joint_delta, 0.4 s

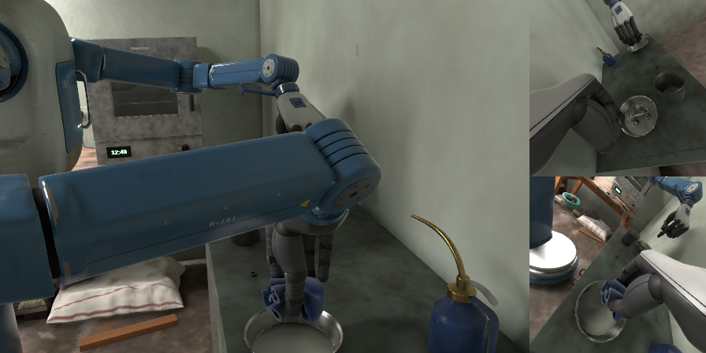R joints 22 76 -25 105 113 -78 -73, 549 -458 91, 0 2 -100, 0 100 2, 24, tips 21 43 177, 30 89 179, 6 88 178, -18 84 173, -39 86 155. L joints 74 40 -76 103 92 -57 -20, 690 27 146, 1 -6 -100, -20 98 -6, 0, tips 30 -62 114, 25 -67 176, 8 -62 105, -14 -57 94, -32 -55 85. Torso joints 446. Camera 406 -1039 471, 18 94 -30, 98 -19 -2

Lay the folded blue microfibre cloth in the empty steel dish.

R494524482484518511466496t500502500i500498499m500498500r500498500l500499500 L500500500500500499500500t500500500i500498501m500500500r500500500l501499500
